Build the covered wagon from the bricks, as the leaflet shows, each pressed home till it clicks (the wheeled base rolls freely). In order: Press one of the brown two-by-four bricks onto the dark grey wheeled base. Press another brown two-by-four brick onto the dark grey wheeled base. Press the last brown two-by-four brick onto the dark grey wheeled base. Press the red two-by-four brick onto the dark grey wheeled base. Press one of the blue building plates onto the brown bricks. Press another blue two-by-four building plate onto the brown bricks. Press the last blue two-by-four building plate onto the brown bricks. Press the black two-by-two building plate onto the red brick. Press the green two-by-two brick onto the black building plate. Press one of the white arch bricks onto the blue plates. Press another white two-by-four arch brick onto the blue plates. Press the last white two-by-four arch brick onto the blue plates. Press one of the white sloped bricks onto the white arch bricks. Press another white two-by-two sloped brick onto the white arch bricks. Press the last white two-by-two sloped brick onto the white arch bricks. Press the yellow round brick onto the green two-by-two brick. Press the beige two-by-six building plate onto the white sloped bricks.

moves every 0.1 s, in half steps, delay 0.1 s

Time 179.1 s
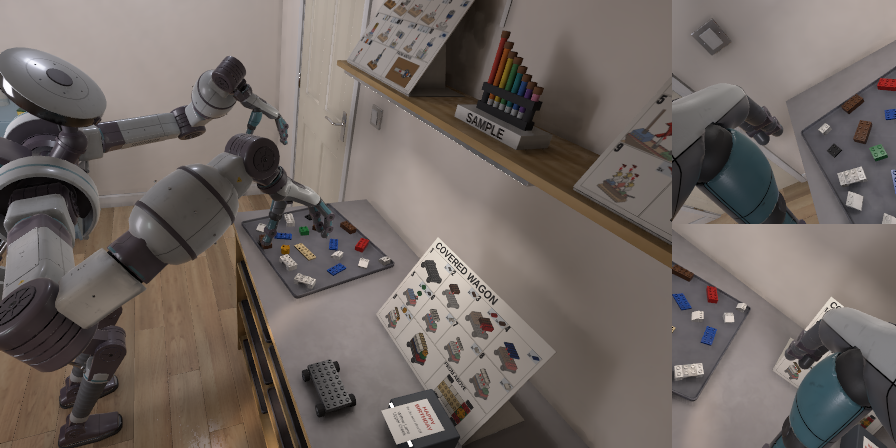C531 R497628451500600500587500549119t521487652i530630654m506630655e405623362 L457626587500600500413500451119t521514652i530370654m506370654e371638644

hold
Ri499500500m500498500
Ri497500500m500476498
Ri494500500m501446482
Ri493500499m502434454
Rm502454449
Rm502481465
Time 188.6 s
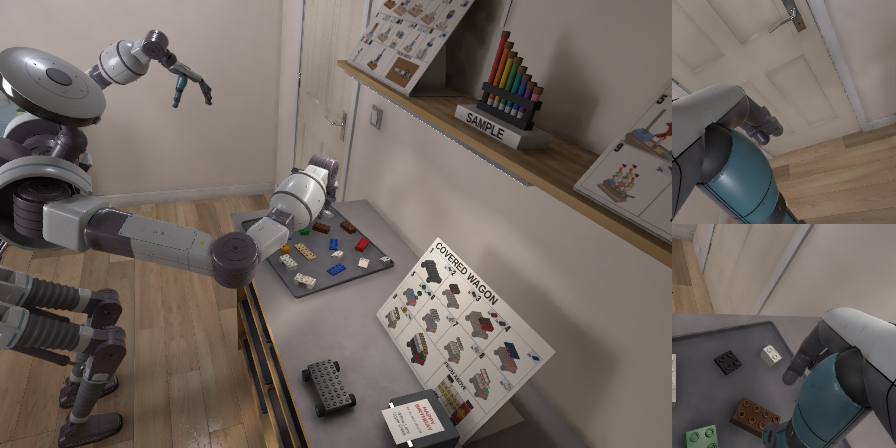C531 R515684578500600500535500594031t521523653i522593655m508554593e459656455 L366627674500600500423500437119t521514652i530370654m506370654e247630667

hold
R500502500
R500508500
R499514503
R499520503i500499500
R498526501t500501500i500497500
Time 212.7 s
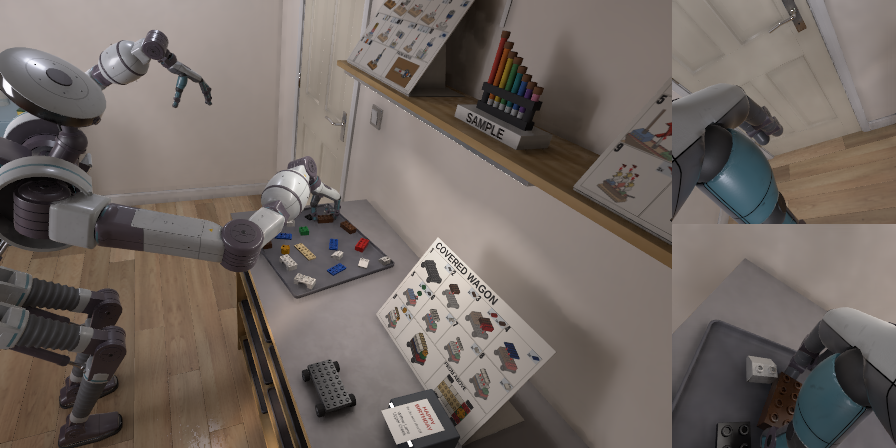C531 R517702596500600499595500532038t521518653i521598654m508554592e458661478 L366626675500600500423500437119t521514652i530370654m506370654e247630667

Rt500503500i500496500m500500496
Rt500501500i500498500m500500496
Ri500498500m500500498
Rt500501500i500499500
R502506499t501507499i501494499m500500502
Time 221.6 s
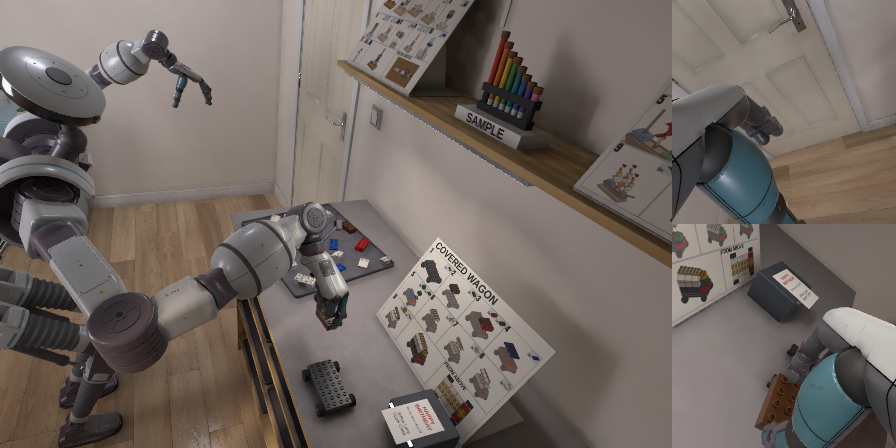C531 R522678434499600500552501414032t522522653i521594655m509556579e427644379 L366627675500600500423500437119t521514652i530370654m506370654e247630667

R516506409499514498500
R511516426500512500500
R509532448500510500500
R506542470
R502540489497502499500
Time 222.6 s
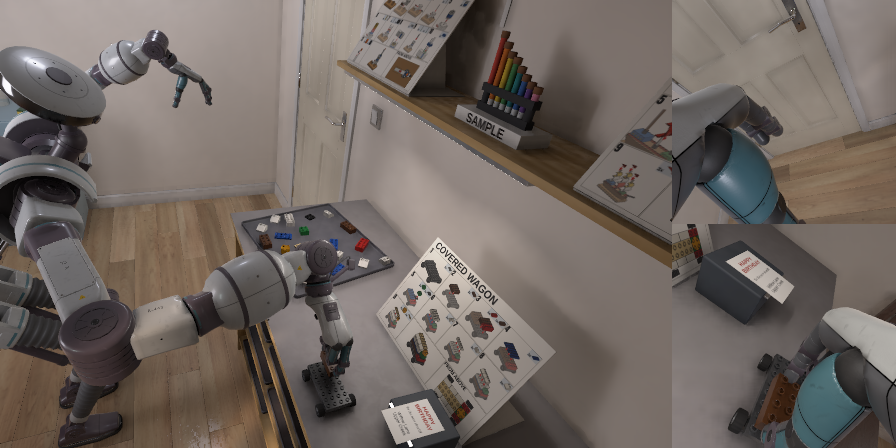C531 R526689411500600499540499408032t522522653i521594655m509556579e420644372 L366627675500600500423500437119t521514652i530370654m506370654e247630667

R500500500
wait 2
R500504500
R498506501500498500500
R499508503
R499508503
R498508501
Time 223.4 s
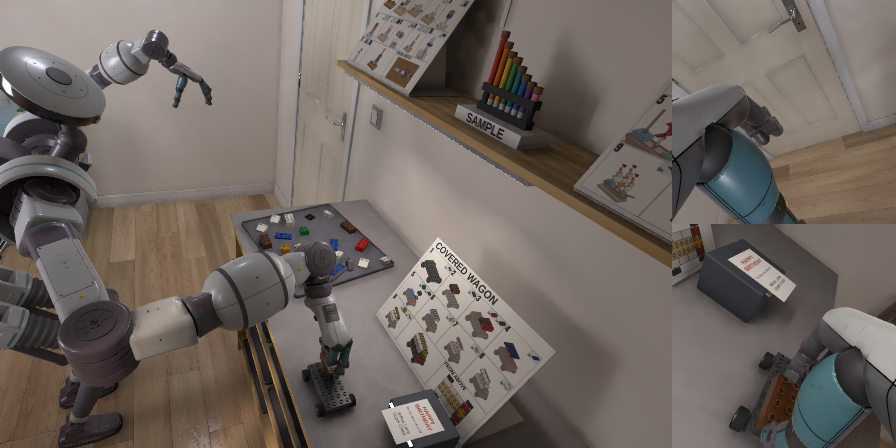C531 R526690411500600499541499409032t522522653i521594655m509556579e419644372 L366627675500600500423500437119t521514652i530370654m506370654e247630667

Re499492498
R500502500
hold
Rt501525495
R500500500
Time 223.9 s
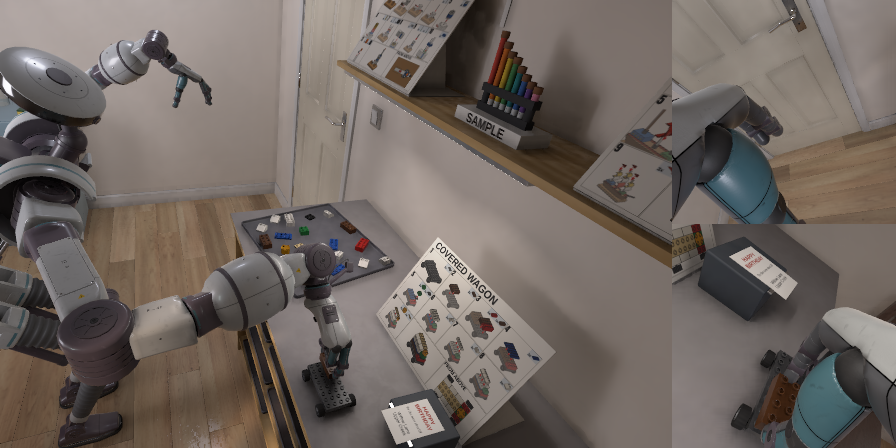C531 R526691412500600499541499409032t522522653i521594655m509556579e419643372 L366627675500600500423500437119t521514652i530370654m506370654e247630667

hold
hold
R500504500
R502506499498498501500
R504508499
R504506500
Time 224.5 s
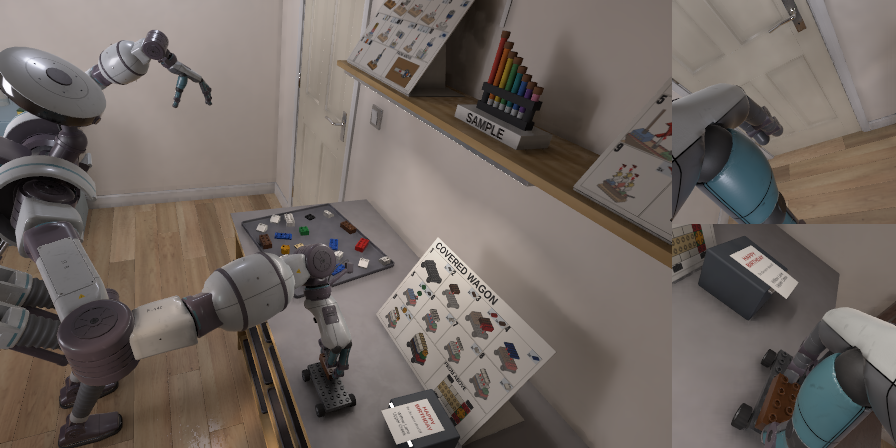C531 R526692411500600499541499409032t522522653i521594655m509556579e419643372 L366627675500600500423500437119t521514652i530370654m506370654e247630667

hold
hold
hold
hold
R500502500502502499500
hold
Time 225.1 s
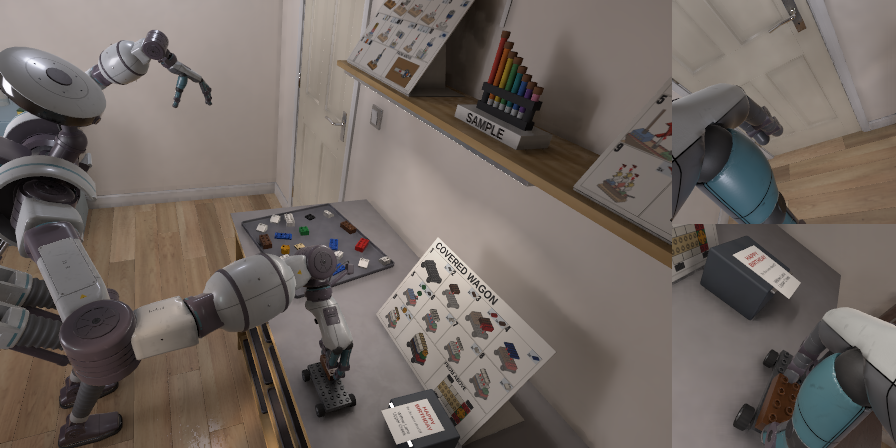C531 R526693411500600499541499409032t522522653i521594655m509556579e420643372 L366627675500600500423500437119t521514652i530370654m506370654e247630667

R500504500
R500504500
R500504500
R500504500
R500504500
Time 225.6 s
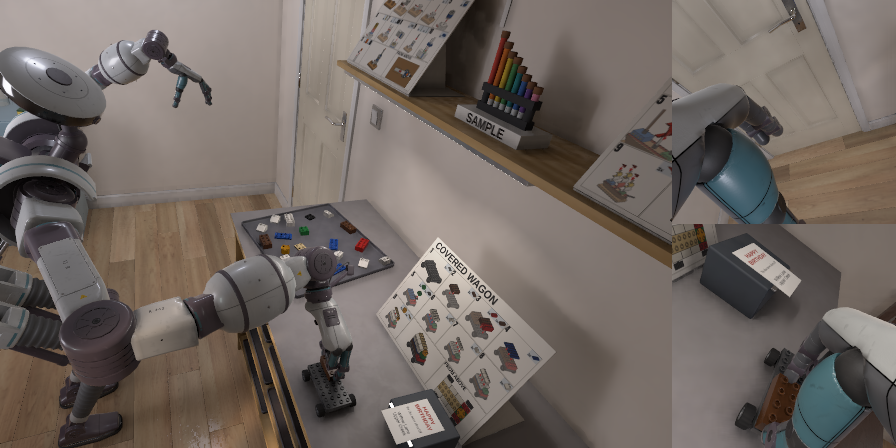C531 R526693411500600499541499409032t522522653i521594655m509556579e420643372 L366627675500600500423500437119t521514652i530370654m506370654e247630667

R500506500
hold
R500500500
hold
hold
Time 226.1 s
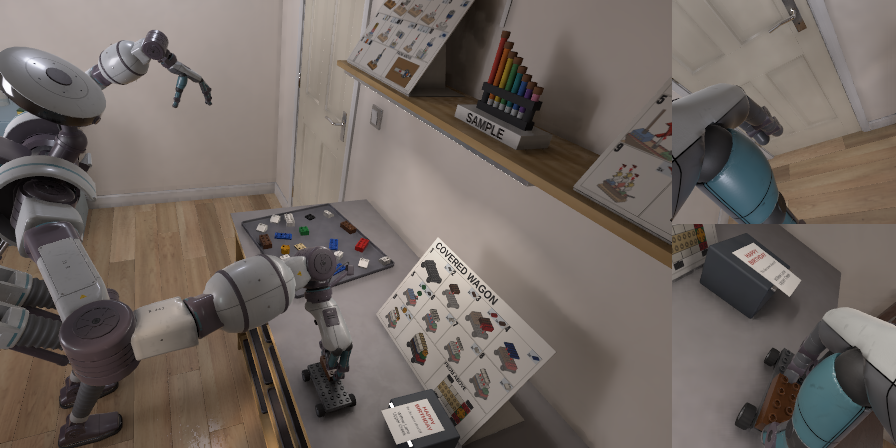C531 R526693412500600499541499409032t522522653i521594655m509556579e420643372 L366627675500600500423500437119t521514652i530370654m506370654e247630667

hold
hold
hold
hold
R500504500
R500510500
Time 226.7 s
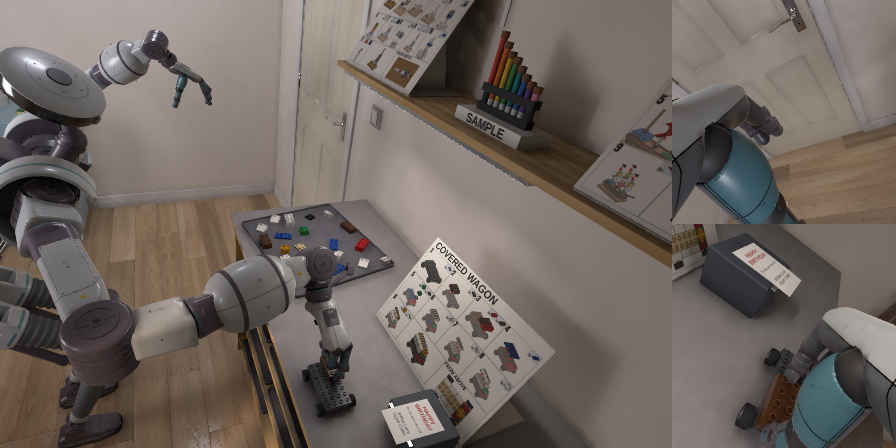C531 R526694412500600499541499409032t522522653i521594655m509556579e420643372 L366627675500600500423500437119t521514652i530370654m506370654e247630667

R500514500
R500516500
R500518500
R499520498t501525495i504475494
R501522497
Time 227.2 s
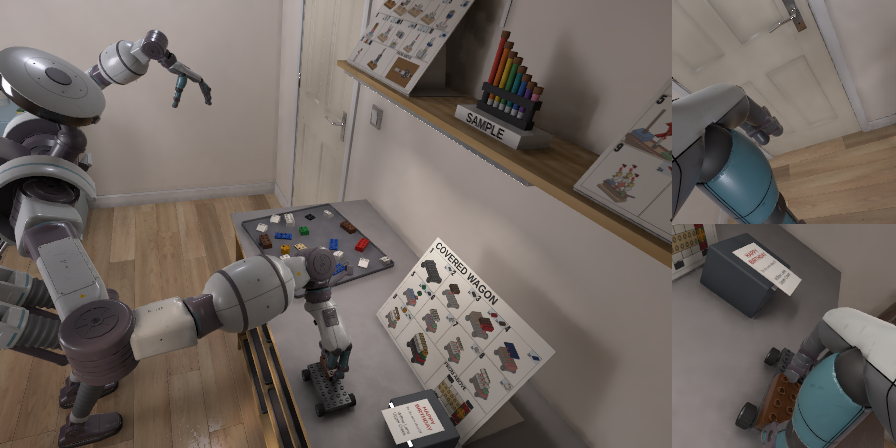C531 R526694412500600499541499409032t522523653i521594655m509556579e420644372 L366627675500600500423500437119t521514652i530370654m506370654e247630667

hold
R500522500t502528494i504473495
Rt502529493i504472494
hold
R502524499
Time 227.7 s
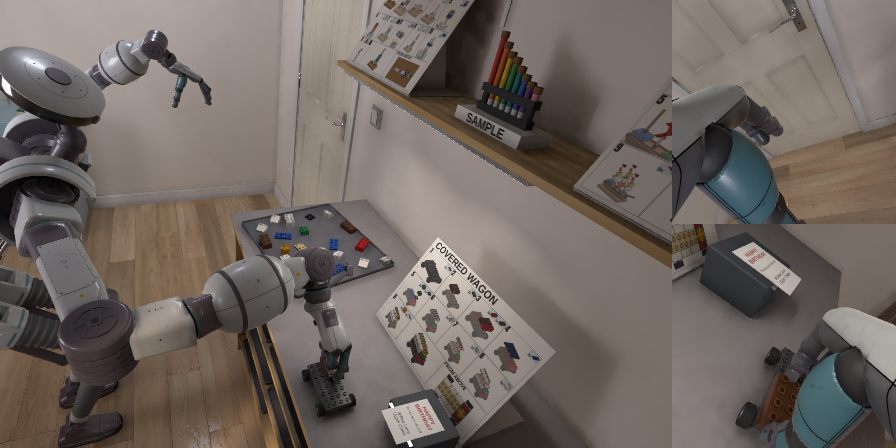C531 R526694412501600499540499409032t522523653i522594654m509556579e419644372 L366627675500600500423500437119t521514652i530370654m506370654e247630667

hold
hold
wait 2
R502526499
R502530499
R502532499
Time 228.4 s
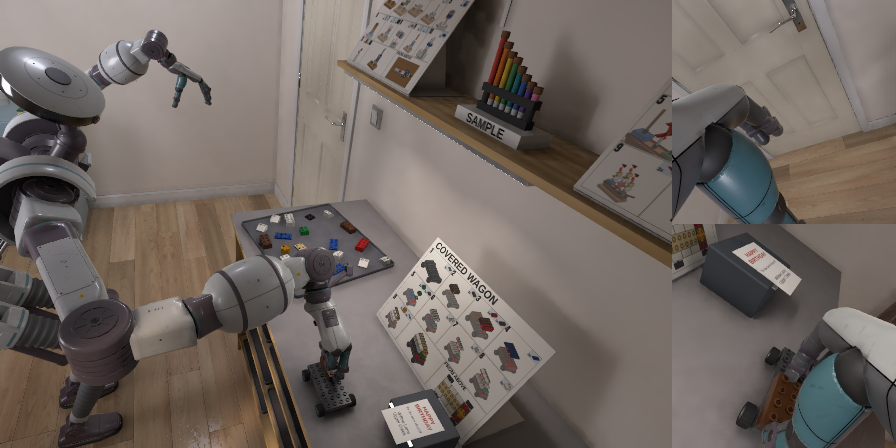C531 R526694412501600499540499409032t522523653i521594654m509556579e419644372 L366627675500600500423500437119t521514652i530370654m506370654e247630667

R500530500
R500532500
R501534497
R501536497
hold
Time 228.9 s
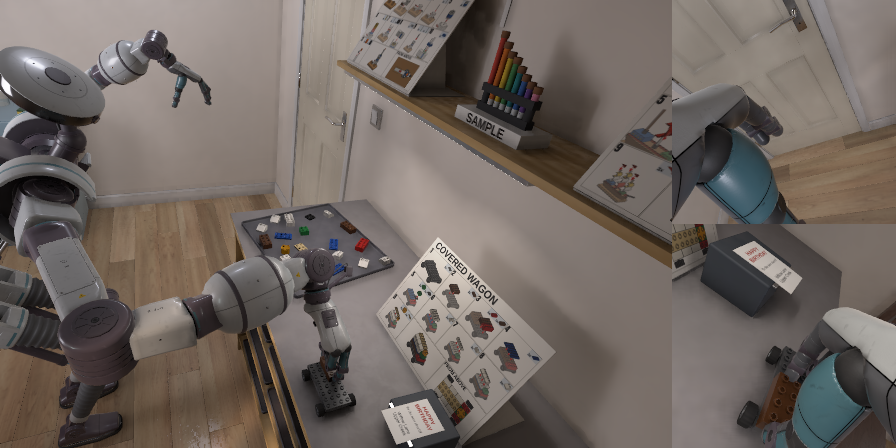C531 R526695412501600499540499409031t522523653i521594654m509556579e419644372 L366627675500600500423500437119t521514652i530370654m506370654e247630667

hold
R502538499
hold
hold
R501538497
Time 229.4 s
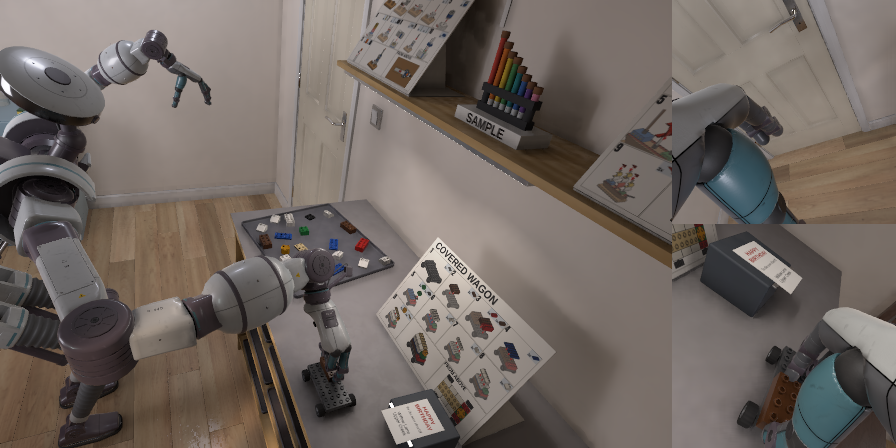C531 R526695412501600499540499409031t522523653i521594654m509556579e419644372 L365627675500600500423500437119t521514652i530370654m506370654e247630667

hold
hold
hold
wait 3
R504518499501500502500
R501526497
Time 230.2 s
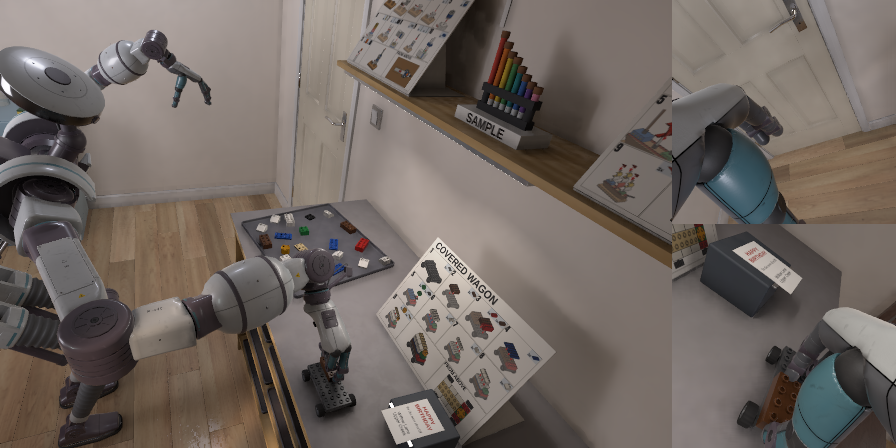C531 R526695412501600499540499409031t522523653i521594654m509556579e419644372 L366627675500600500423500437119t521514652i530370654m506370654e247630667

R501526497499500503500
R500522500
hold
R502520499
hold
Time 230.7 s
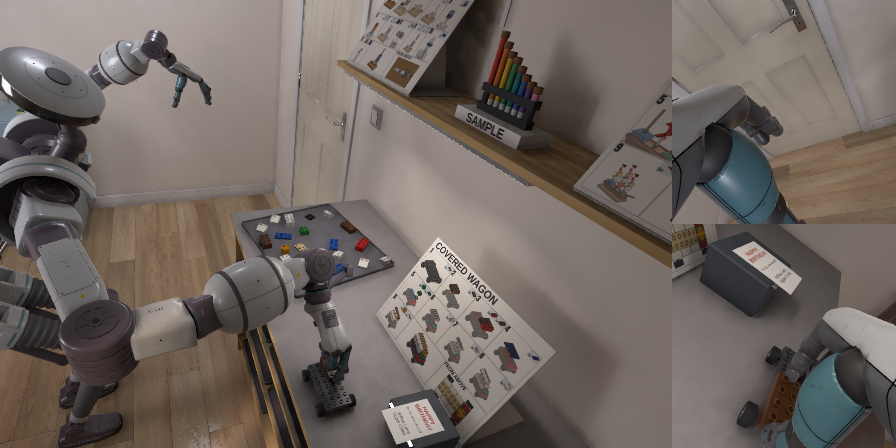C531 R526695412501600499540499409032t522523653i522594654m509556579e420644372 L366627675500600500423500437119t521514652i530370654m506370654e247630667

hold
R500514500
R502508499
R502504499
R500498500
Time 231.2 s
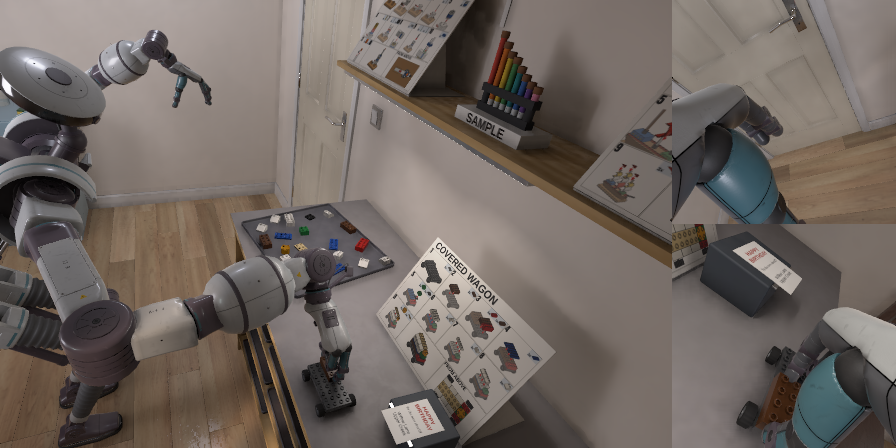C531 R526695412500600499540499409032t522523653i521594654m509556579e420644372 L366627675500600500423500437119t521514652i530370654m506370654e247630667

R500498500
hold
hold
hold
hold
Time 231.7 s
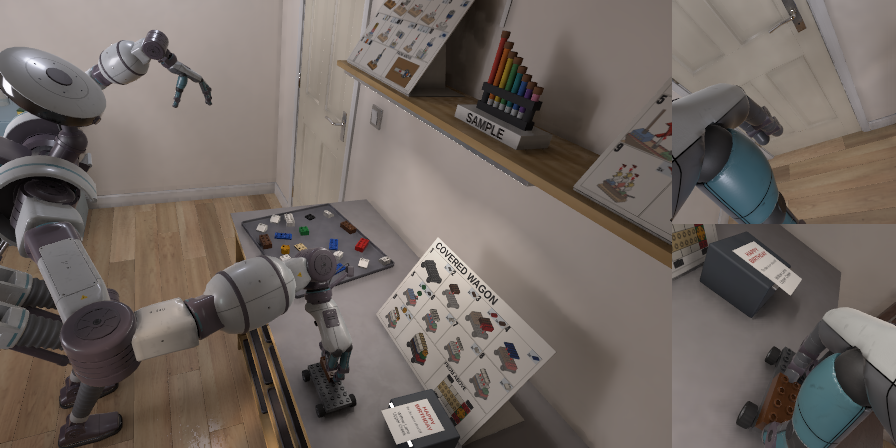C531 R526694411500600499540499409032t522523653i521594654m509556579e420644372 L366626675500600500423500437119t521514652i530370654m506370654e247630667

hold
Rt501516498i502484498
R500502500t500501500i500498500
Rt500499500i500501500
hold
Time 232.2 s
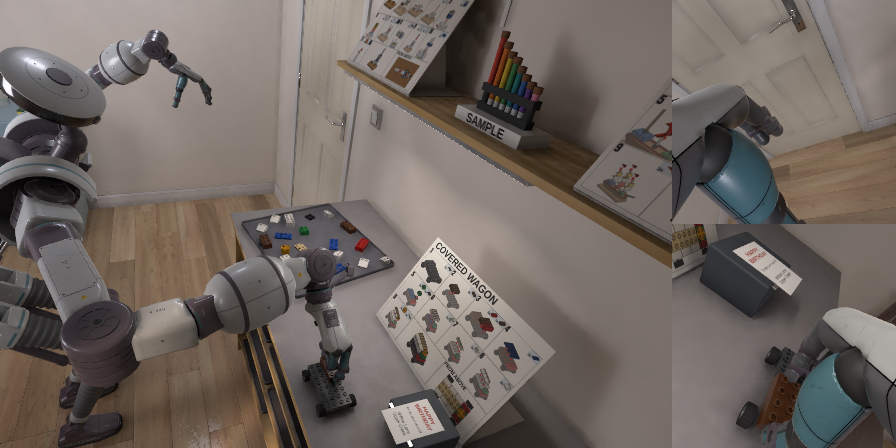C531 R526694411500600499540499409033t521522653i521595655m509556579e420644372 L366626675500600500423500437119t521514652i530370654m506370654e247630667

Rt500500499
Ri500501500
Rt500496500i500504500
R500498500t500491501i500509500m500499506
R500492500t500489501i500510500m500500507
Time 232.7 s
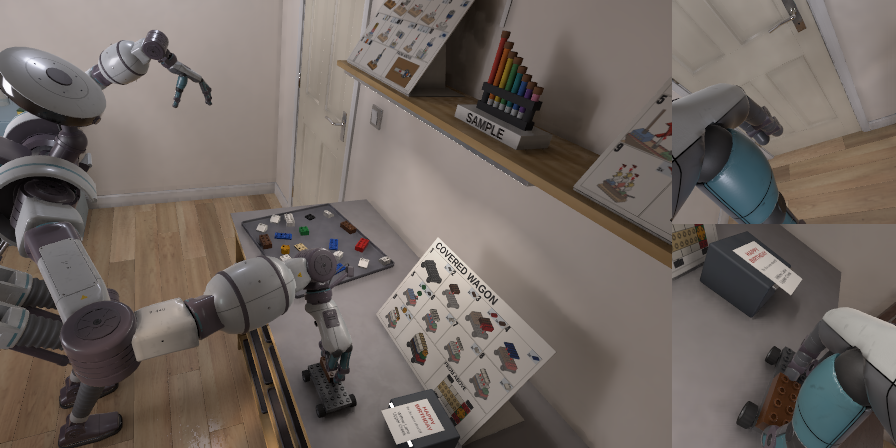C531 R526695411500600499540499409037t522520652i521598654m509556579e420644372 L366627675500600500423500437119t521514652i530370654m506370654e247630667

R501482502t500494500i500505500m500500507
R499470503t500498500m500500507
R498460511i500499500m500500506
R499456526m500499505
R498462548500498500500
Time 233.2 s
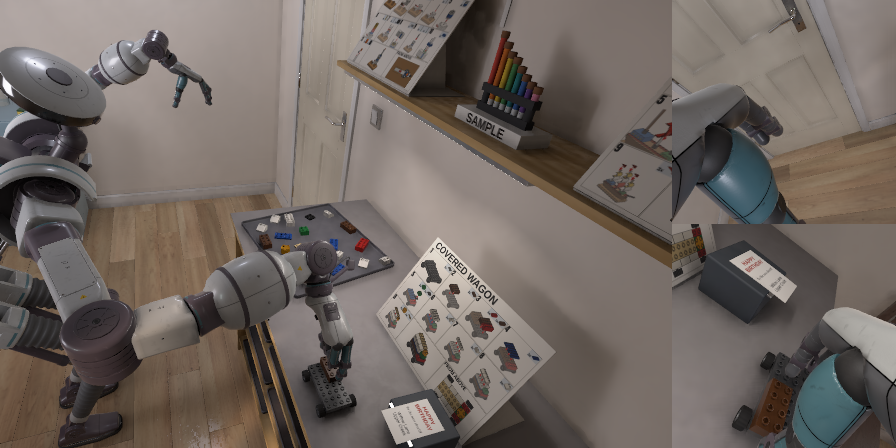C531 R526688412500600499540499409050t521510653i521606655m509555590e420643373 L366626675500600500423500437119t521514652i530370654m506370654e247630667

R497476567
R493488586500498500500m500500501
R490494600500496500500e541510542
R488496607501496502500
R488496607501496502500e545502552
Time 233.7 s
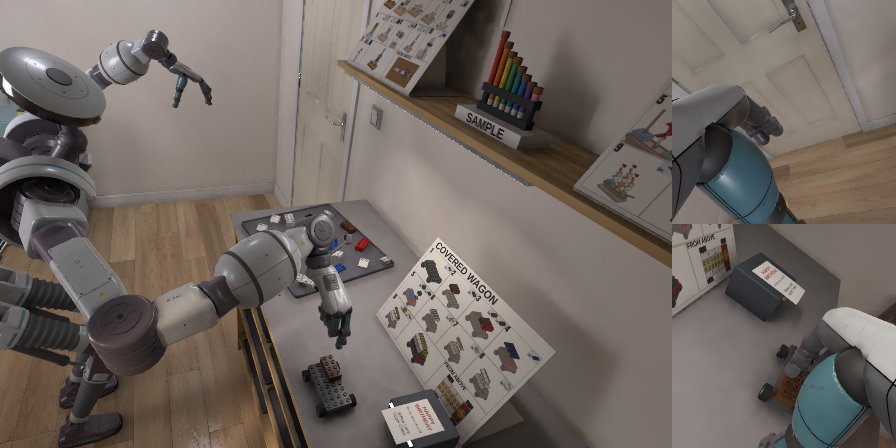C531 R525682432501600499542499409049t521510653i521606655m509554593e428646381 L366627675500600500423500437119t521514652i530370654m506370654e247630667

R494498605501496502500e543484552
R499498603500496500500e543472554
R502500604500494500500e545472558
R502500604500494500500e544474563
R503500606501494502500e542478568
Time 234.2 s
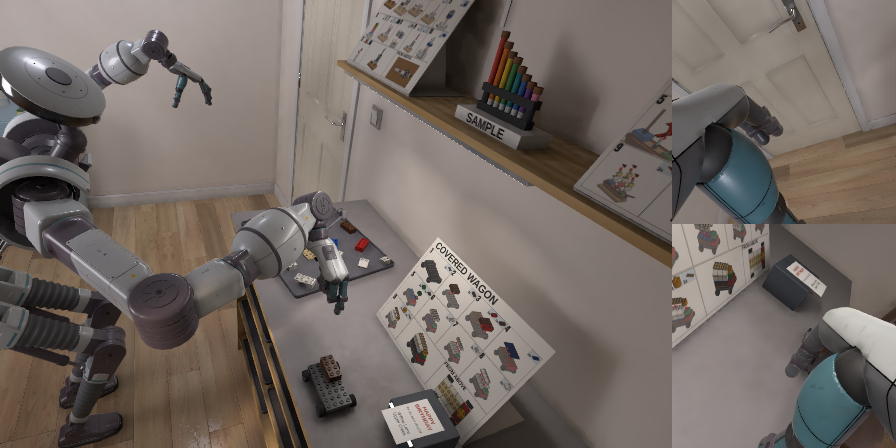C531 R523682460500600499546499411049t521510653i521606655m509554593e440642395 L366627674500600500423500437119t521514652i530370654m506370654e247630667

R506502604e541484572
R509504605502494499500e538490575
R512504607502494499500e537484578
R513500606502494499500e534460581
R514506601500494500500e531446584
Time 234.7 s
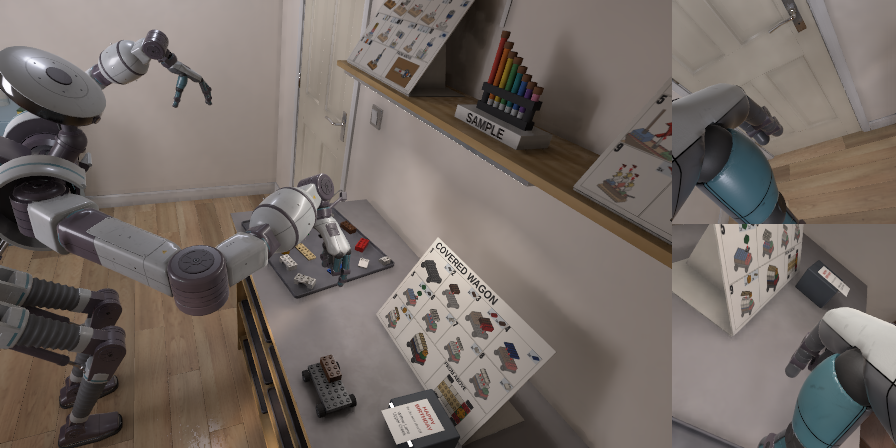C531 R525682488500600500550500414049t521510653i521606655m509554593e451637415 L366626675500600500423500437119t521514652i530370654m506370654e247630667

R516500601502494499500e525436585
R517502598502494499500e521452586
R519498597502494499500e518470589
R518502600500494500500 Le497498499
R517502605501494497500
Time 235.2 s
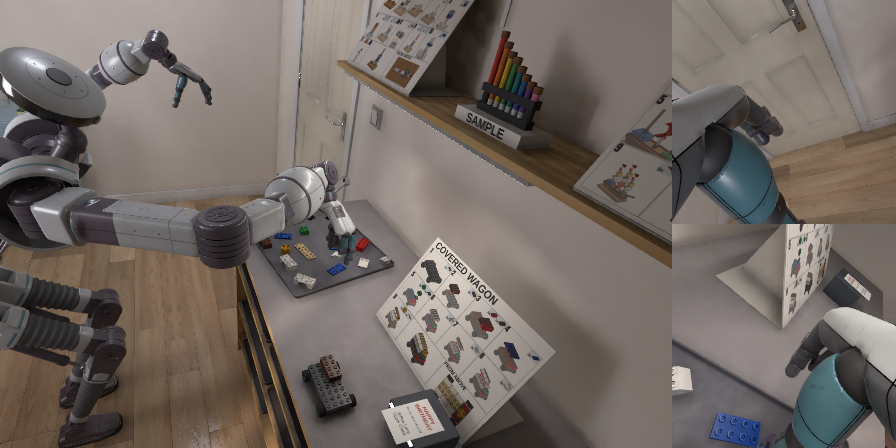C531 R530683515499600499555500416049t521510653i521606655m509554593e458625439 L366627675500600500423500437119t521514652i530370654m506370654e247630667

R515510605499494498500e511506598
R517502605502494499500e505494600
R516502601502494499500
R516502601
R516508601499496498500
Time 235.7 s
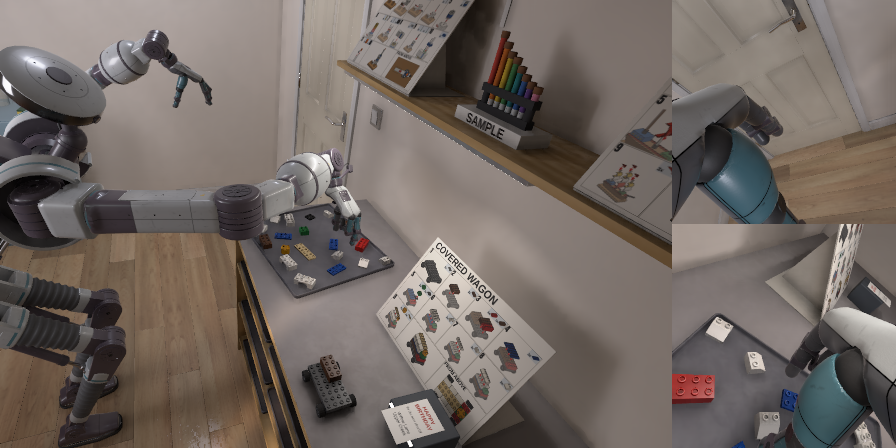C531 R534683543499600500559501419049t521510653i521606655m509554593e460625466 L366626675500600500423500437119t521514652i530370654m506370654e247629667

R517506605499494498500
R519504604
R518502600501496497500e468504622
R517502592
R514508578501496497500
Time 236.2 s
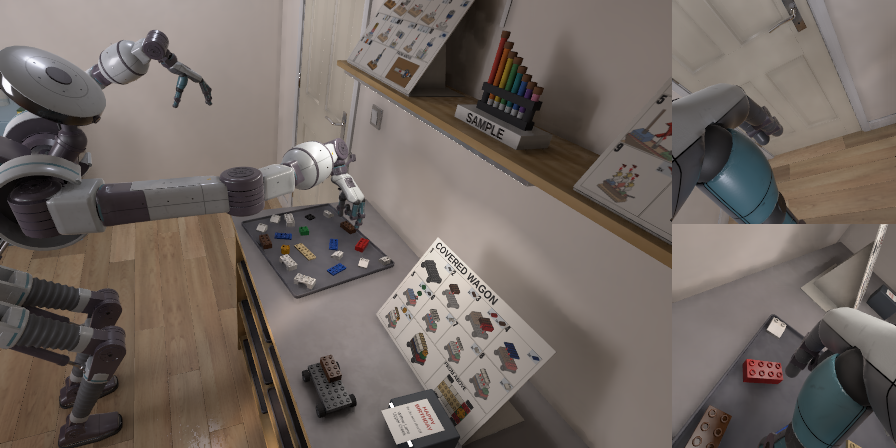C531 R539685570498600500562501421049t521510653i521606655m509554593e455627499 L366627675500600500423500437119t521514652i530370654m506370654e247630667

R510522562
R506534540
R503540520
R504534505
R502524499
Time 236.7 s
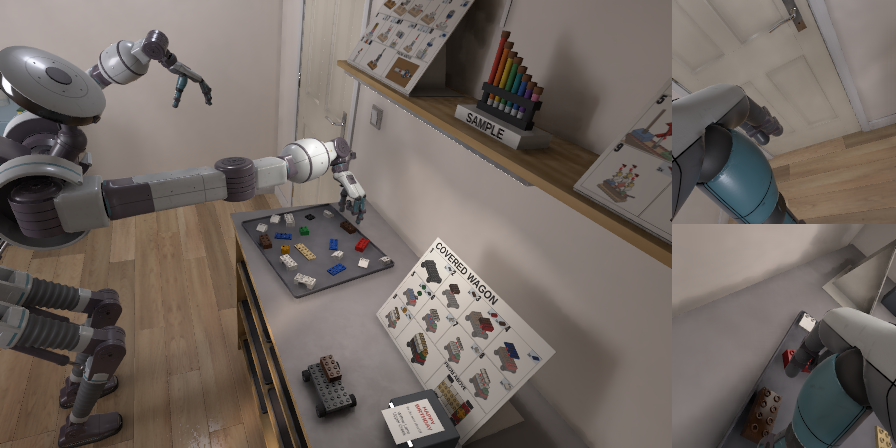C531 R541690585499600500563501422049t521510653i521606655m509554593e445633522 L366627675500600500423500437119t521514652i530370654m506370654e247630667

R500512500
R500504500
hold
hold
hold
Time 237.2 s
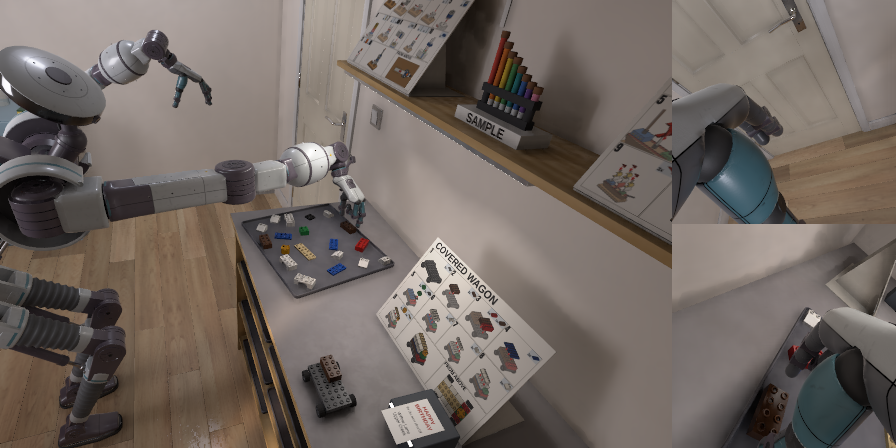C531 R541694585499600500563500423049t521510653i521606655m509554593e445635522 L366627675500600500423500437119t521514652i530370654m506370654e247630667

R502502499
R501508497
R499512498
R499512498
R499512498
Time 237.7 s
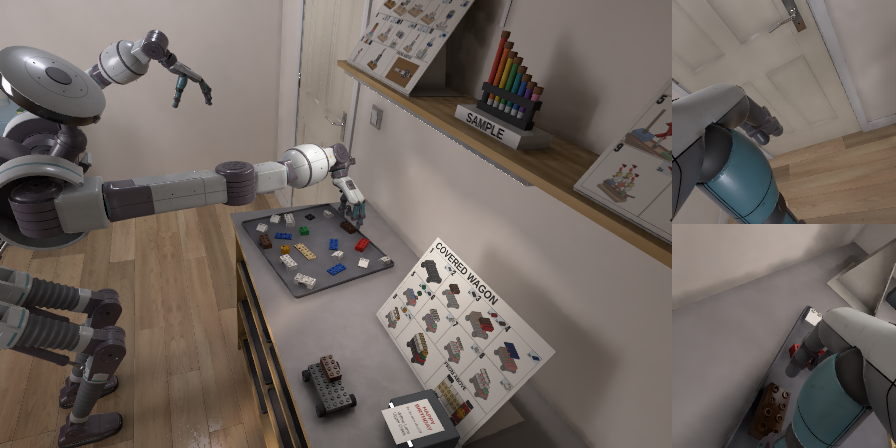C531 R541695585499600500563500422049t521510653i521606655m509554593e445635521 L366627675500600500423500437119t521514652i530370654m506370654e247630667

R499512498499498498500
R500512500
R500512500
R500512500
R500512500
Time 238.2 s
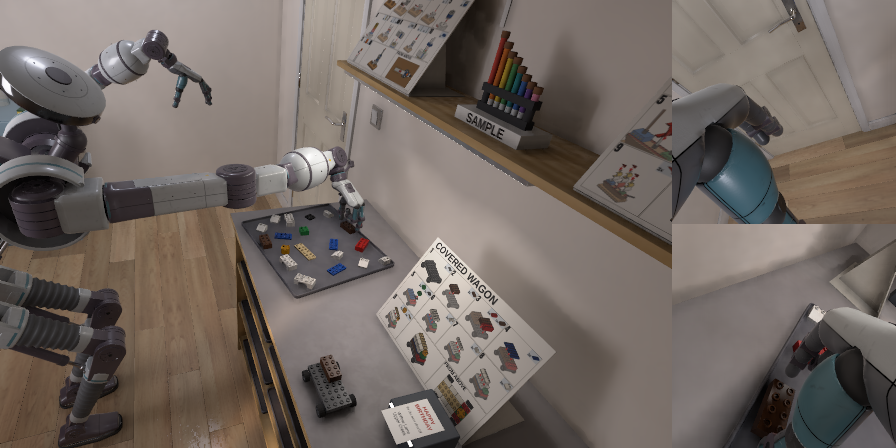C531 R541698584500600500564500423049t521510653i521606655m509554593e446637520 L366627675500600500423500437119t521514652i530370654m506370654e247630667

R500512500
R500512500
R500512500
R499512498
R499508498
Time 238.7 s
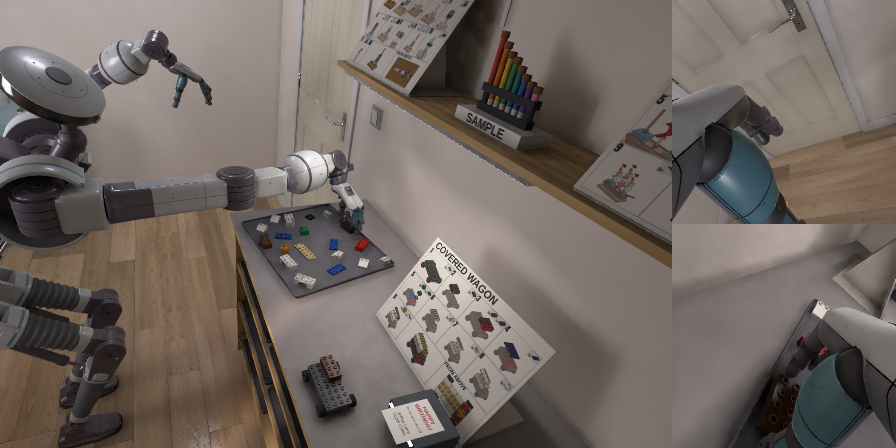C531 R541702584500600500564500423049t521510653i521606655m509554593e446639520 L366627675500600500423500437119t521514652i530370654m506370654e247630667

R499506498
R500502500
hold
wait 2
Rt500501500i500499500
R500502500t500504500i500496500
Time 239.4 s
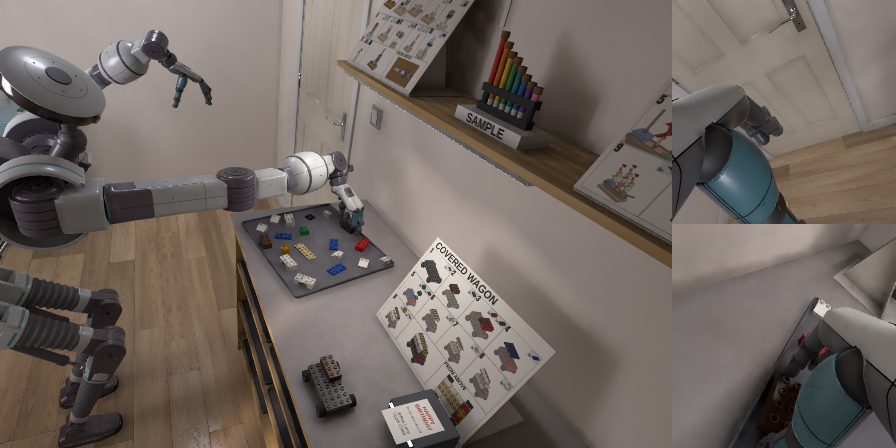C531 R541702584500600500564500423049t521510653i521605655m509554593e446639519 L366627675500600500423500437119t521514652i530370654m506370654e247630667

Rt500506500i500495500
Ri500495500
Rt500505500i500494500
R500500500t500507500i500492500
Rt500509500i501490500
R500500500t500510500i500495500
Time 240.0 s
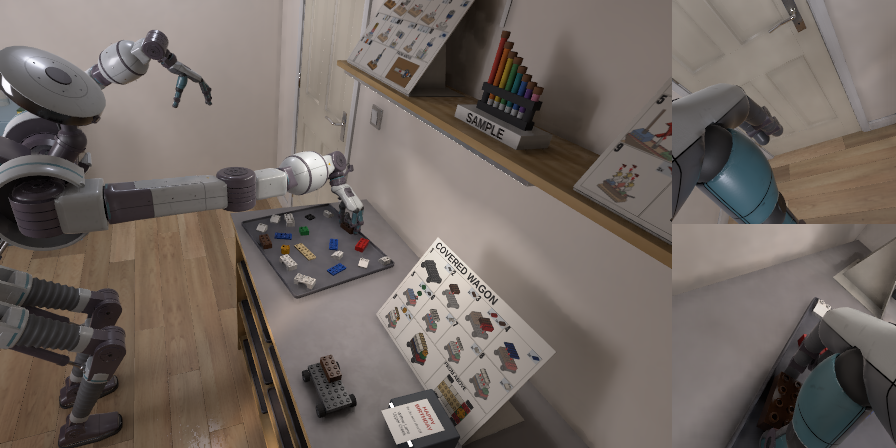C531 R541702584500600500564500423039t521517653i521598655m509554593e446639519 L366627675500600500423500437119t521514652i530370654m506370654e247630667

Rt500504500i500495500
Rt501505499i501492499m500500499
Rt501515497i502481497m500500496
Rt502527494i504472493
Rt502529494i504471493m500500496
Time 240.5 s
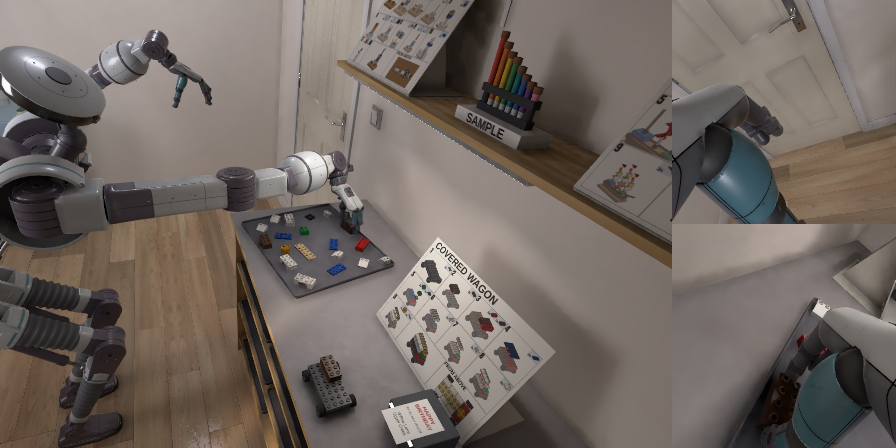C531 R541702584500600500564500423033t522521653i522593655m509554592e446639519 L366627675500600500423500437119t521514652i530370654m506370654e247630667

R500500500t502526495i504474494m500500497
Rt501512499i502489499m500500499
Rt500499500i500502500m500500503
Rt500499500i499503500
Rt500498500
